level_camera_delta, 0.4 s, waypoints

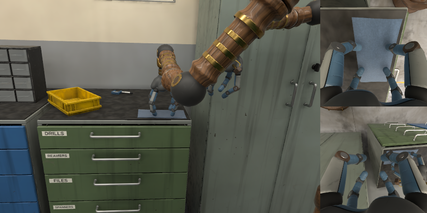R 257 237 968, -21 95 22, -72 -31 62, 64, tips 0 -42 178, 42 0 179, 0 42 179, -42 0 179. L 25 373 1073, -1 100 0, 75 0 -66, 99, tips 0 59 179, 59 0 179, 0 -59 179, -59 0 179. Camera 1344, 1 31 95, 100 -3 0

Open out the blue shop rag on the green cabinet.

R500500500500500500501t500499500i500500500m500500500r500500500 L490467497502520498471t500488500i483500500m500517500r517500500
